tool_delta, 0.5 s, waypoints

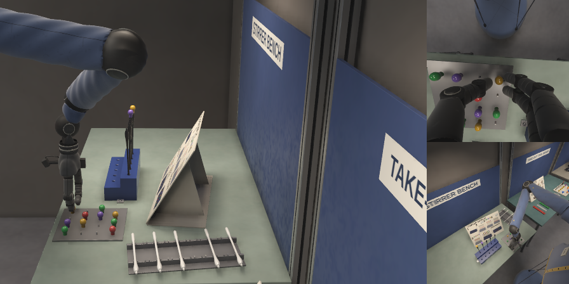R -435 818 1631, 0 100 0, -8 0 100, 21, tips 0 -22 177, 15 21 178, -15 21 178. Base. Camera 866, 1 34 94, 100 -3 0

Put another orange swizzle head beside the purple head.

R501500512500500500490t500505500i500494500m500495500 B500500500
